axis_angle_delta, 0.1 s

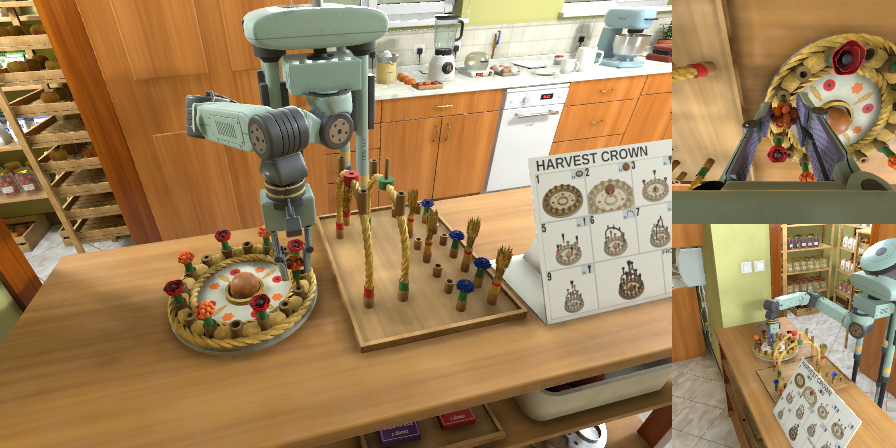R 721 -173 106, 0 0 -100, 0 -100 0, 30. Base. Camera 1245 -202 522, -82 17 -54, 23 97 -4

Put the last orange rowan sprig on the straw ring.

position: 0.1 -0.1 -0.1; gripper: 2.7
base: 0.0 0.0 0.0
